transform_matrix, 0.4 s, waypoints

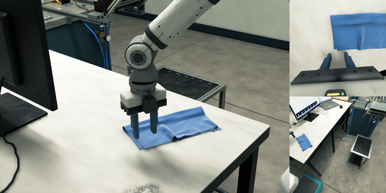R 512 258 61, -1 0 -100, -39 -92 0, 41. Camera -68 900 616, 59 -66 -46, -76 -65 -3
matrix: 0.920 -0.391 -0.006 0.512 -0.391 -0.920 0.004 0.258 -0.007 -0.001 -1.000 0.061; gripper: 0.041

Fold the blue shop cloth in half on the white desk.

matrix: 0.908 -0.420 -0.003 0.472 -0.420 -0.908 0.009 0.214 -0.006 -0.007 -1.000 0.138; gripper: 0.099
